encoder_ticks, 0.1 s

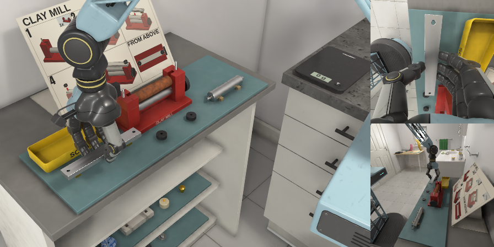R joints -18 37 6 106 -6 37 36, 659 241 75, 0 0 -100, 99 -17 0, 24, tips 0 -27 175, 30 20 178, 0 20 178, -30 20 178. Torso joints 530. Camera 101 723 736, 44 -64 -63, -82 -57 1
1849,2468,2113,3256,1983,2472,2459,24,0,-27,175,30,20,178,0,20,178,-30,20,178,530

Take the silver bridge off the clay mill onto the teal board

1847,2489,2110,3261,1981,2443,2460,9,0,-7,167,30,7,173,0,7,173,-30,8,173,530
